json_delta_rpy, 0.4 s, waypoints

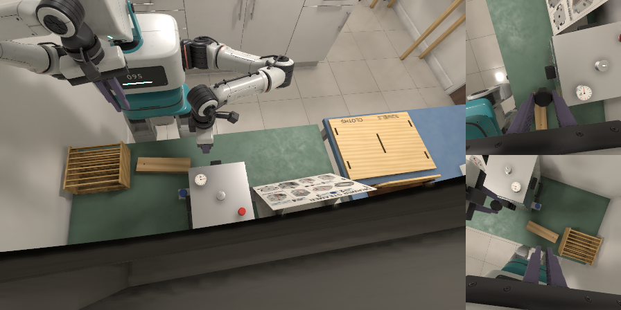R 302 -19 501, 8 4 -100, 15 -99 -3, 12. L 381 205 336, 0 0 -100, 100 -8 0, 39. Base. Camera 723 187 1056, -37 14 -92, 18 98 8

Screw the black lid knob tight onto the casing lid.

{"right": {"position": {"x": 0.4, "y": -0.3, "z": -0.1}}, "left": {"position": {"x": 132.7, "y": 23.1, "z": 2.1}, "rotation": {"roll": 0.1, "pitch": -0.2, "yaw": 26.9}, "grip": 0.22}, "base": {"forward": -0.1, "left": 0.0, "turn_left": 0.0}}
